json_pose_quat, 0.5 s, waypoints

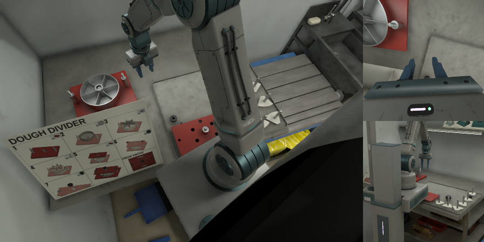R 542 63 162, 0 0 -100, 12 -99 0, 42. Base. Camera 14 224 809, 36 -24 -90, -51 -86 2
{"arm": {"position": [0.542, 0.063, 0.162], "rotation": [0.002, -0.998, -0.058, -0.001], "gripper": 0.042}, "base": [0.000, 0.000, 0.000]}

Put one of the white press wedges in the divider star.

{"arm": {"position": [0.492, -0.141, 0.155], "rotation": [-0.002, -0.990, -0.142, -0.002], "gripper": 0.039}}
